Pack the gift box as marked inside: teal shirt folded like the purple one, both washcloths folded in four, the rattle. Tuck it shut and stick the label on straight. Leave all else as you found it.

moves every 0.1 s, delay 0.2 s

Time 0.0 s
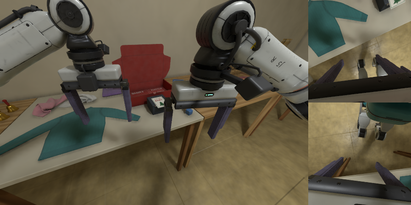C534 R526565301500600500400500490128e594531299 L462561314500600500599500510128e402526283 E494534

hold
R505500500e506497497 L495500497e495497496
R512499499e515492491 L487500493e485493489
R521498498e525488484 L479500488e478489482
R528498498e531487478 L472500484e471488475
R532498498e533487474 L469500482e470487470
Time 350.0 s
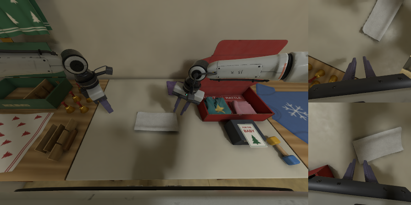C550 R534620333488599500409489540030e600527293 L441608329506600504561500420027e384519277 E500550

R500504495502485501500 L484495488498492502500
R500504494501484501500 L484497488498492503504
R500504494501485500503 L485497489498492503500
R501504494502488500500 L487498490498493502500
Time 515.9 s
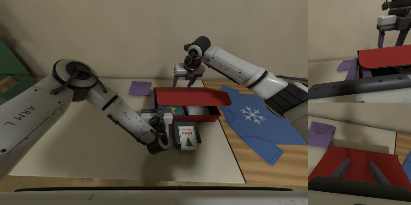C550 R541604369501595531600500499077e592552295 L502598347499512599600497502014e450542303 E500550

L500499495
L500500494
L500500494
L500500495
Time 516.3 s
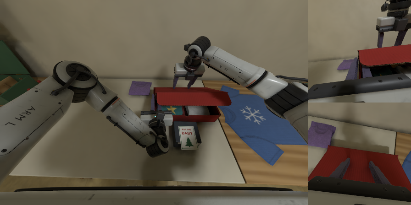C550 R541604369501595531600499499077e592552295 L502598345499512599600497502014e450542303 E500550

L500500495499500500500
L500500494
L500500495499500500500
L500500495499500499500
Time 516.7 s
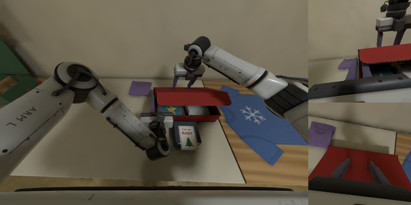C550 R541604369501595531600499499077e592552295 L502598342499513599600497502014e450543303 E500550

L499500495499500499500
L500500494499500500500
L500500495499500500500
L499500495
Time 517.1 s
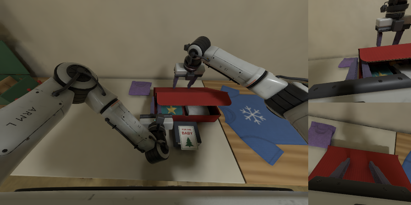C550 R541604369501595531600499499077e592552295 L502597340499515599600497502014e450543303 E500550

L498499495499500500500e502496500
L499499494e503496500
L500499494499500500500e501499500
L500500494
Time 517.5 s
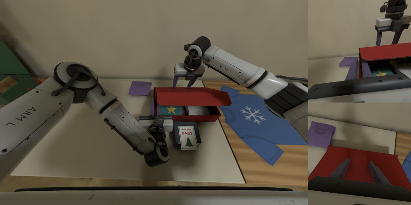C550 R541604369501595531600500499077e592552295 L502597337499516599600497501014e450542303 E500550

L499500495499500500500
L498500496498501500500
L496500496497501499500
L496500496497500499500
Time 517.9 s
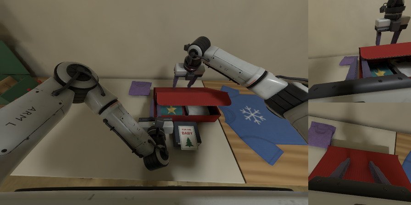C550 R541604369501595531600500499077e592552295 L501597335500518598600496501014e449542303 E500550

L496500496497500499500
L496499496497501500500
L496499496497501500500
L496500497497500499500
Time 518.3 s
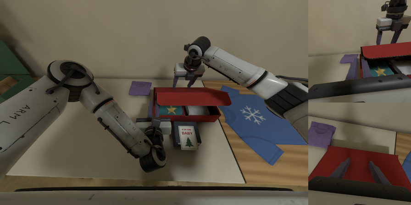C550 R541604369501595531600500499077e592552295 L499597333501523597600495500014e446541303 E500550

L495500498498500499500
L495500499498500500500
L495500499498500500500
L495500498497500500500
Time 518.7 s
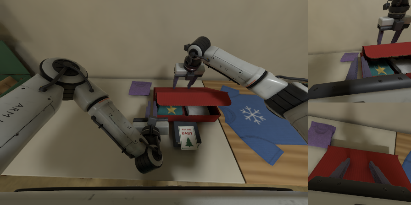C550 R541604369501595531600500499077e592552295 L497597332501527596600495500014e443540304 E500550

L494499498
L494499499498501499500
L495500499498501499500
L495500499498500500500
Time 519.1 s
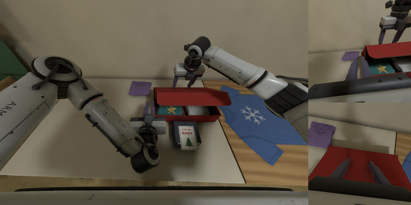C550 R541604369501595531600500499077e592552295 L495597331502530595600494499014e439539304 E500550

L495499499498500500500e496493500
L495499500498500500500e496492500
L497500500e496498500
Le498502500
